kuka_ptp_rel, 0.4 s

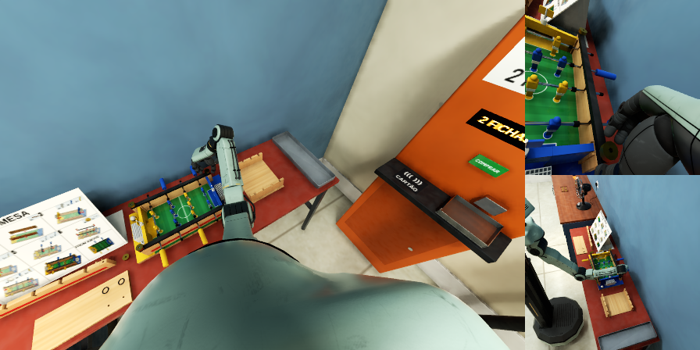R joints 9 36 75 35 -96 -63, 716 24 109, 0 0 -100, 46 89 0, 40, tips 19 26 149, 30 85 150, 8 85 150, -13 49 79. Torso joints 664. Base. Head -23 54. Camera 98 -28 815, 55 -23 -80, -38 -92 0

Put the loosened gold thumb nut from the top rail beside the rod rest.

PTP_REL {A1 -3.97, A2 -8.61, A3 15.17, A4 -16.33, A5 9.65, A6 34.06}
GRIP(40.5)
